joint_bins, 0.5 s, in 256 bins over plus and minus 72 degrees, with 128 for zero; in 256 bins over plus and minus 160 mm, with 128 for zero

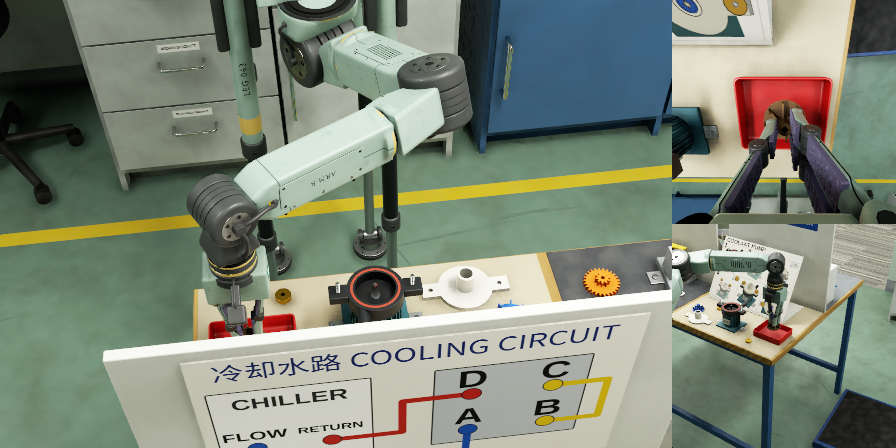R joints -27 111 88 91 70 91 -61, 725 -190 76, 0 0 -100, -7 -100 0, 13. Torso joints 555. Camera 1504 -140 1115, -67 8 -73, 17 98 -5

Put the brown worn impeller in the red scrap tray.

128 125 131 130 131 124 127 14 128
